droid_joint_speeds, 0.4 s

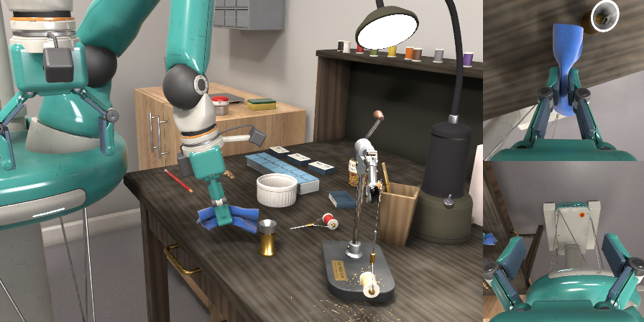R joints -35 48 77 -18 69 43, 492 64 233, 0 0 -100, 0 -100 0, 96. L joints 15 29 133 -87 31 134, 386 332 60, 10 23 -97, 93 -37 0, 9. Torso joints 530. Camera 1029 -5 401, -82 48 -32, 50 87 1

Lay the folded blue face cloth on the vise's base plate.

[0.00, 0.00, 0.00, 0.00, 0.00, 0.00, 0.00, -0.06, -0.15, 0.00, 0.30, 0.04, -0.29, 0.93, 0.000]
